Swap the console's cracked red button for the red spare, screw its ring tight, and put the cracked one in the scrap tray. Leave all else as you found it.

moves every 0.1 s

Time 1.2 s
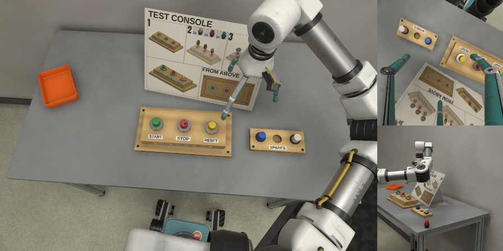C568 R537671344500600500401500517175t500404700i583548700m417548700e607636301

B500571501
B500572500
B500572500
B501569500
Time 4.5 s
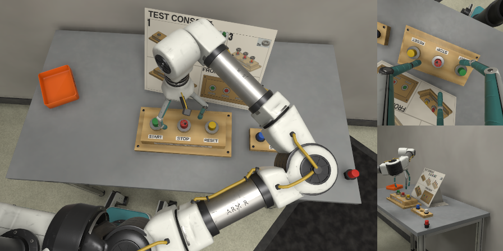C568 R494687334499600500402499522113t500438700i555532700m445532700e559633277

R508540491t500511500i490494500m510494500
R503533495t500511500i490494500m510494500
R500526497t500512500i490494500m510494500
R500520498t500504500i497498500m503498500
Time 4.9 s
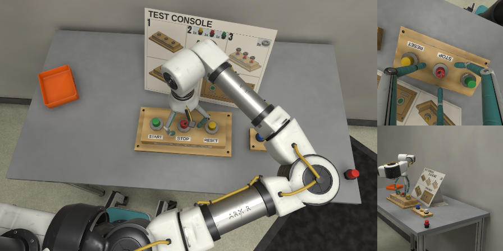C568 R496699332500600499403500523083t500453700i542524700m458524700e561637274

R499514499t500510498i488493498m512493498
R499509499t500502500i498499500m502499500
Rt500503500i497498500m503498500
hold
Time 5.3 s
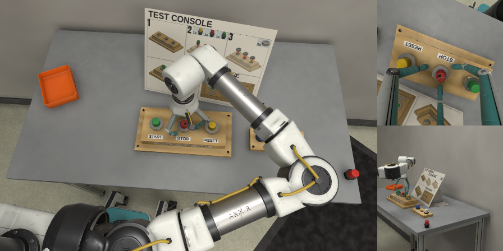C568 R496703332500600500403500523071t500458699i536521699m464521699e562639273

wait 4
R498498499
R497498499
hold
hold
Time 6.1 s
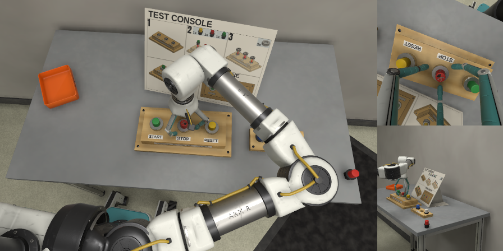C568 R496703332500600500403500523070t500459699i536521699m464521699e561639273

hold
hold
R499499499501499500500t500505500i496498500m504498500
R499500499501497500500t500510500i491495500m509495500
R498501498500495500500t500512500i490494500m510494500
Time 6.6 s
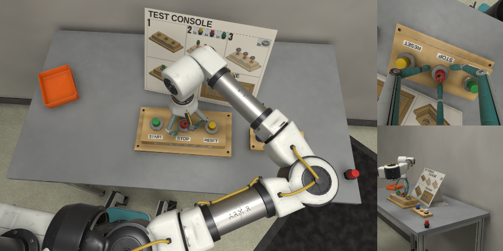C568 R496703332500600500402500522056t500467699i530517700m470517700e562639273

R498501498500490500500t500512500i490494500m510494500
R498500499500479500500t500504499i494497499m506497499
R498499499500465500500t500514496i482490494m517490494
R498499499500449500500t500527490i468481486m533482486e501501498
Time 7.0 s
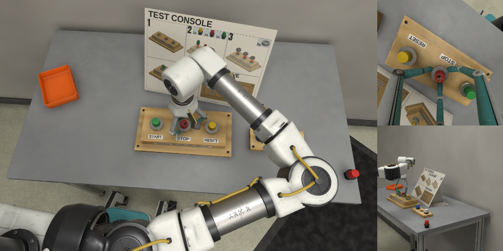C568 R496704332500600500400500498042t500472699i523514699m477513699e562639273

R498499500500437500500t500535487i459475480m542477480
R498498500500430500500m541477481
R498498499500427500500
R498498499500426500500m540476481e501502498
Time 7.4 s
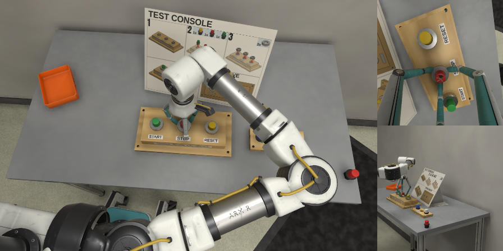C568 R496704332500600499427499431040t500474698i523514698m478514698e562640274

R498498499501425500500
R498498499501425500500
R498498499501425500500e501500496
R498498499500425500500
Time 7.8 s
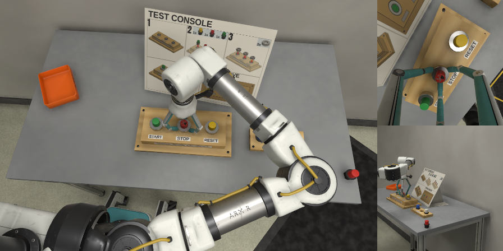C568 R496704332500600500499500400040t500474698i523514698m478514698e562640274

R498498499500425500500
R498498499500425500500
R498498499500426500500
R498498499501426500500t500532489i460474481e502500495
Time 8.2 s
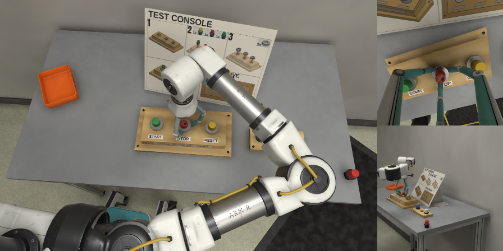C568 R496704332500600499571499429040t500474698i523514698m478514698e561641274

R499498499501425500500
R499498500500425500500
R499498500500425500500
R498498500500425500500
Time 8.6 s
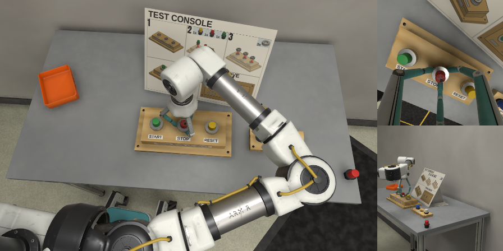C568 R496703332500600500600500501040t500474698i522514698m477513698e561641274

R499498500500425501500
R499498500500425500500i461473481e501501497
R498498500500426500500
R498498500500426500500
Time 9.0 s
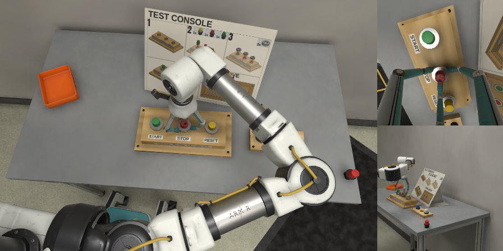C568 R496703332500600500569500573040t500474698i522514698m477513698e561642274

R498498500500425500500
R498498500500425500500e501501497
R498498500500426500500
R498498500500432500500
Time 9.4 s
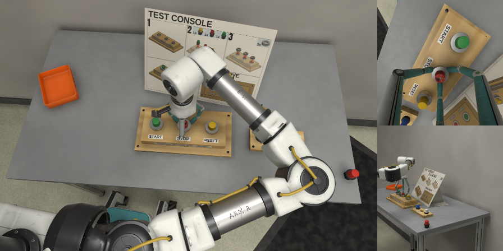C568 R496703332500600500496500600040t500474698i522514698m477513698e561642274

R498498500500441500500
R498498500500459500500
hold
hold
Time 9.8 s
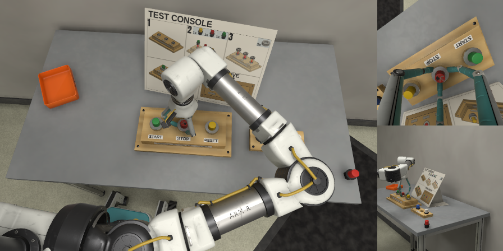C568 R496703332500600500455500589040t500474698i522514698m477513698e562643274

hold
R498498500500499500500t500532489i462473481
hold
hold
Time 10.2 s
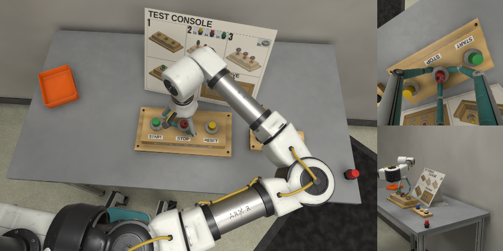C568 R496703332500600500453500588040t500474698i523513698m477513698e562643274

R498498500500502500500t500524492i470479487m532482487
R498498499500504500500t500508498i489493497m511494497
R498498499500506500500t500499500i500501500m499500500
R499498499500509500500i501501500m499500500
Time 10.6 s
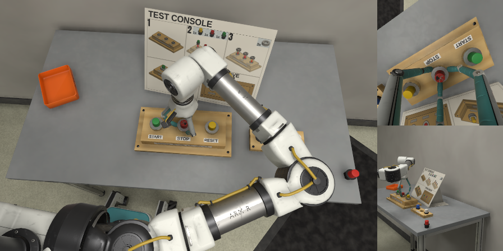C568 R496703332500600500456500590044t500471698i524514699m476514699e562643274

R499499499500521500500t500499500i501501500m499501500
R499499499500535500500t500499500i502501500m499501500e501498496
R499499499500551500500t500495500i505503500m495503500
R499499499500562500500t500493501m494503501
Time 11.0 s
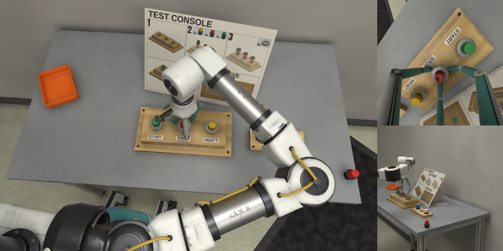C568 R496703332500600500493500600052t500468698i528516699m472516699e562642274

R499499499500569500500t500495501i504503500
R499499499500572500500i502501501e500498498
R499499499500573500500
R499498499500573500500
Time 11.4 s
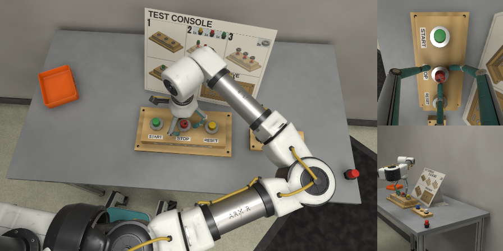C568 R496703332500600500556500583059t500464699i531518700m469518700e562642273

R499498499500573500500
R499498499500573500500e501498496
R499499499500573500500
R498499499500573500500
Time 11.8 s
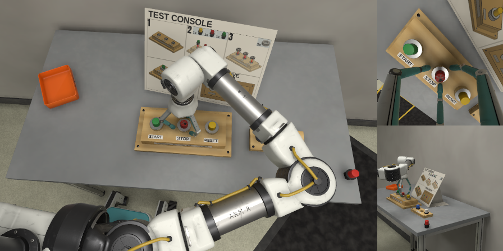C568 R496703332500600500600500510059t500464699i531518700m469518700e562641273

R498499499500573500500
R499499500500573500500e501497497
R499499500500573500500
R499499499500573500500
